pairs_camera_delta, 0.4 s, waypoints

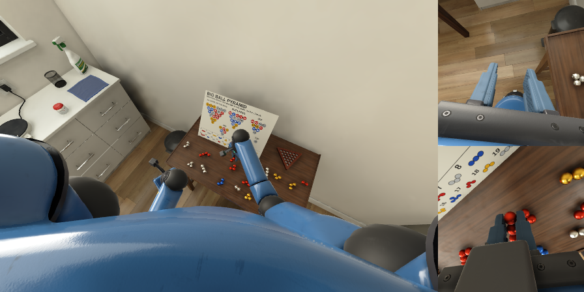R 96 64 911, 0 46 89, 59 71 -37, 18. L -265 146 731, -54 14 83, 70 -47 53, 40. Base. Head 9 62. Camera 903, 0 -47 -88

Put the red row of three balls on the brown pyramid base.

R: position x=+142 y=-9 z=-23 rotation rx=-0.6 ry=+0.1 rz=-1.2 grip=-17 | L: position x=+0 y=+0 z=+0 | base forward=+0 left=+0 turn_left=+0.0
